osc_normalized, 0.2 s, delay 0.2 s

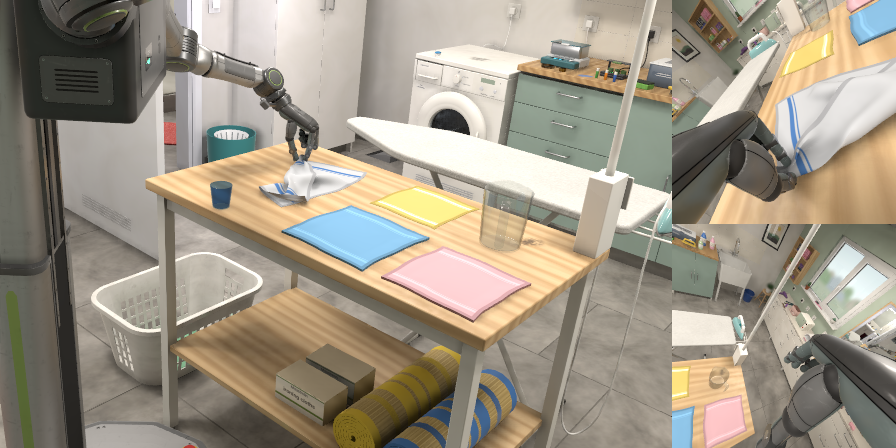R 708 70 1697, 0 0 -100, 100 0 0, 114, tips 18 -13 147, 25 124 148, 5 125 149, -15 125 145, -33 123 122. L 458 775 882, 2 0 -100, -98 21 -3, 3, tips 18 -38 148, 19 -67 150, 7 -52 88, -12 -48 78, -25 -47 71. Camera 369 -1371 1618, 9 91 -41, 100 -7 7

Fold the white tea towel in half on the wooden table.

[-0.001, -0.002, 0.000, 0.000, 0.000, 0.000, -1.00, 0.000, 0.000, 0.000, 0.000, 0.000, 0.000, 0.000, 0.000, 0.000, 0.000, 0.000, 0.000, 0.000, 0.000, 0.000, -0.006, 0.001, -0.002, 0.000, 0.000, 0.000, 1.00, 0.000, -0.024, -0.005, 0.002, 0.009, -0.005, 0.000, 0.000, 0.000, 0.000, 0.000, 0.000, 0.000, 0.000, 0.000]
